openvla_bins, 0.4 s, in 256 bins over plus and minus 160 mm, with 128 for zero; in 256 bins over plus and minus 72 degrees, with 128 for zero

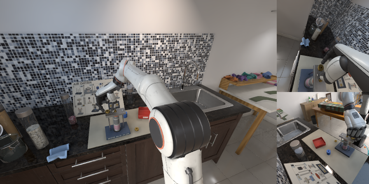R -190 110 702, 0 89 46, -99 -7 14, 22, tips 21 37 176, 22 96 178, 9 65 92, -14 59 83, -31 59 75. Camera 618, 0 -89 -46

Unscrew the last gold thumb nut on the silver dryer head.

129 128 128 128 132 130 41 128 128 128 128 128 128 128 127 132 128 127 134 128 126 132
